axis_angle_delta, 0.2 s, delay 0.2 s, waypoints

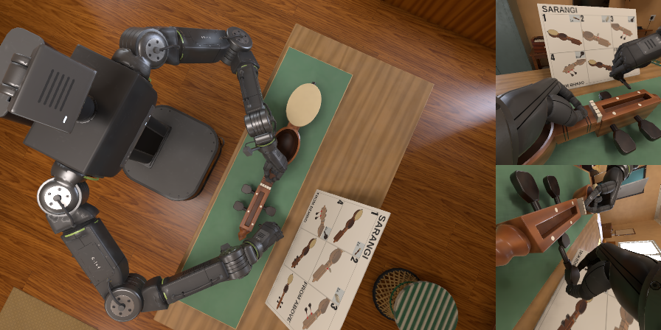R 608 -85 88, 55 1 -84, -2 100 0, 16, tips 12 18 104, 12 57 105, 6 37 55, -9 35 49, -18 34 45. L 515 65 88, 3 -65 -76, -100 -3 -2, 0, tips 16 -36 103, 14 -44 104, 6 -38 53, -8 -36 47, -18 -35 43. Base. Camera 484 0 1095, -5 7 -100, 90 44 -1

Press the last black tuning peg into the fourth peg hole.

right position: 0.0 0.0 -1.0; rotation: 0.04 0.61 0.79 1.9; gripper: 0.0; thumb: 0.0 0.7 -0.1; index: 0.1 -0.6 -0.1; middle: 0.0 0.0 0.1; ring: 0.0 0.0 0.0; little: 0.0 0.0 0.0
left position: -0.3 -0.4 -1.6; rotation: 0.54 0.79 -0.29 1.0; thumb: -0.2 -0.4 -0.2; index: 0.0 0.5 -0.1; middle: 0.0 0.1 0.0; ring: 0.0 0.1 0.0; little: 0.1 0.2 0.1
base: 0.0 0.0 0.0
